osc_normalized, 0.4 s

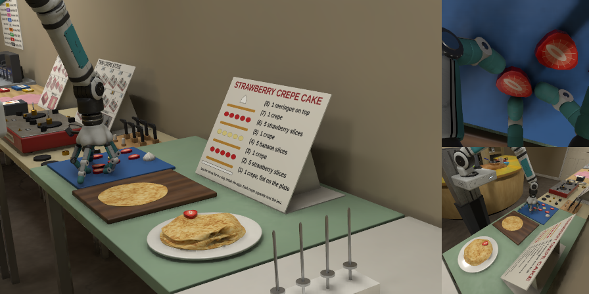R 548 237 10, 0 -1 -100, 81 -59 1, 42, tips 0 -29 132, 112 -37 129, 17 23 133, -17 23 133, -112 -37 129. Base. Camera -313 -1355 544, 62 74 -26, 75 -65 -6

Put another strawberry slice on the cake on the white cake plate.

[0.000, 0.001, -0.003, 0.000, 0.000, 0.000, 0.63, 0.000, 0.031, -0.002, 0.000, 0.000, 0.000, -0.022, -0.031, -0.002, 0.023, -0.030, -0.002, 0.000, 0.000, 0.000, 0.000, 0.000, 0.000]
